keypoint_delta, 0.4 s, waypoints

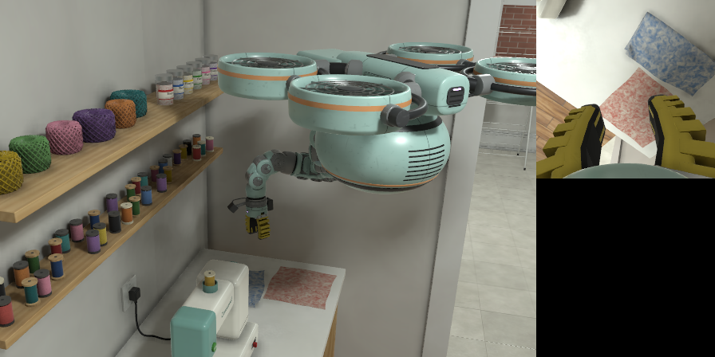R -17 840 1718, 6 100 -7, -57 9 82, 42. Camera 1109, 1 35 94, 100 -2 0

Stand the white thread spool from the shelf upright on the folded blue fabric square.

R500428500498500503503499496
